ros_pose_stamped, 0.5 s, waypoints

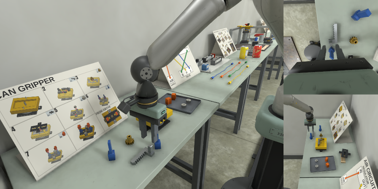R 482 -341 880, 1 0 -100, 6 -100 0, 32. Camera 804 -42 1229, -65 -64 -41, -67 73 -8
pose: {position: {x: 0.4821, y: -0.3414, z: 0.8801}, orientation: {x: -0.999, y: -0.032, z: -0.004, w: 0.002}}
gripper: {position: 0.0320}

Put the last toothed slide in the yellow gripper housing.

pose: {position: {x: 0.4809, y: -0.3411, z: 0.8262}, orientation: {x: -0.999, y: -0.032, z: 0.001, w: 0.002}}
